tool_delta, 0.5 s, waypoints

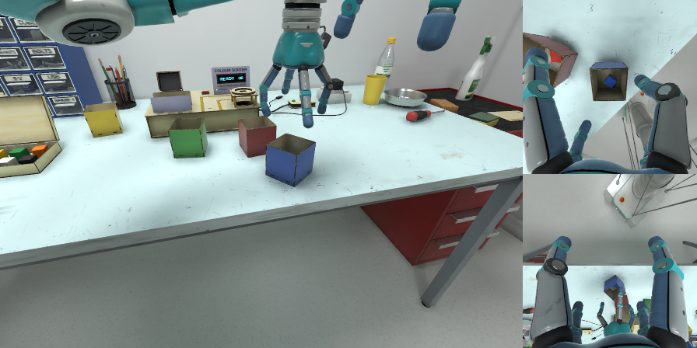R 139 7 224, 0 100 0, -86 0 52, 126, tips 0 -73 123, 72 0 123, 0 72 123, -72 0 123. L 62 146 438, 0 100 0, 99 0 11, 89, tips 0 52 123, 94 0 110, 0 -51 124, -94 0 111. Camera 292, 0 55 83, 100 0 0

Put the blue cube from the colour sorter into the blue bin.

R500500500500500500500 L501501475500500500537t500521500i502500499m500478499r497500497
